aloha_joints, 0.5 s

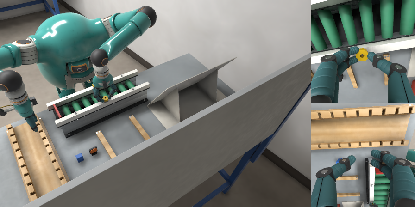R joints 127 89 -79 101 -69 101 41, 481 -320 184, 1 0 -100, -100 -2 -1, 31, tips 0 -25 145, 12 24 146, -12 24 146. L joints 147 45 -100 99 -57 76 153, 446 3 132, -1 0 -100, 22 98 0, 17, tips 0 17 145, 12 -16 146, -12 -18 146. Torso joints 387. Base. Camera 1206 -263 984, -53 39 -75, 55 84 5
[2.567, 0.792, -1.753, 1.734, -0.996, 1.328, 2.667, 0.14, 0.000, 0.017, 0.145, 0.012, -0.016, 0.146, -0.012, -0.018, 0.146, 2.219, 1.560, -1.379, 1.770, -1.212, 1.759, 0.718, 0.25, 0.000, -0.025, 0.145, 0.012, 0.024, 0.146, -0.012, 0.024, 0.146, 0.387, 0.000, 0.000, 0.000]

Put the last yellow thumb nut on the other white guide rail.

[2.509, 0.797, -1.678, 1.731, -1.049, 1.376, 2.271, 0.02, 0.000, -0.002, 0.136, 0.012, -0.001, 0.140, -0.012, -0.002, 0.140, 2.218, 1.559, -1.380, 1.769, -1.212, 1.759, 0.718, 0.25, 0.000, -0.025, 0.146, 0.012, 0.024, 0.146, -0.012, 0.023, 0.146, 0.387, 0.000, 0.000, 0.000]
